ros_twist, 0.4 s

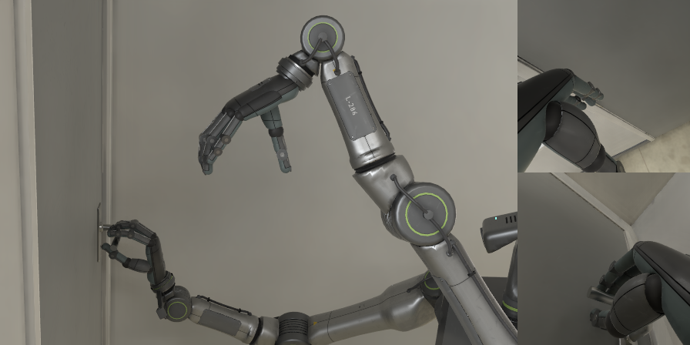R 908 -391 1023, 94 0 34, -34 0 94, 22, tips 18 35 148, 25 74 149, 5 75 149, -15 75 145, -33 77 130. L 628 53 1377, -2 7 -100, -100 -6 1, 114, tips 18 13 147, 25 -124 148, 5 -124 149, -15 -125 145, -33 -123 122. Camera 727 1194 1740, -10 -94 -31, -99 8 7

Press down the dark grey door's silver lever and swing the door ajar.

right_twist: {linear: {x: 0.000, y: 0.000, z: 0.000}, angular: {x: 0.00, y: 0.00, z: 0.00}}
right_gripper: {position: 0.008}
right_thumb: {thumb_x: 0.000, thumb_y: 0.012, thumb_z: 0.000}
right_index: {index_x: 0.000, index_y: -0.019, index_z: 0.000}
right_middle: {middle_x: 0.000, middle_y: -0.015, middle_z: 0.000}
right_ring: {ring_x: 0.000, ring_y: -0.016, ring_z: 0.000}
right_little: {little_x: 0.001, little_y: -0.012, little_z: 0.000}
left_twist: {linear: {x: 0.000, y: 0.000, z: 0.000}, angular: {x: 0.00, y: 0.00, z: 0.00}}
left_gripper: {position: 0.114}
left_thumb: {thumb_x: 0.000, thumb_y: 0.000, thumb_z: 0.000}
left_index: {index_x: 0.000, index_y: 0.000, index_z: 0.000}
left_middle: {middle_x: 0.000, middle_y: 0.000, middle_z: 0.000}
left_ring: {ring_x: 0.000, ring_y: 0.000, ring_z: 0.000}
left_little: {little_x: 0.000, little_y: 0.000, little_z: 0.000}
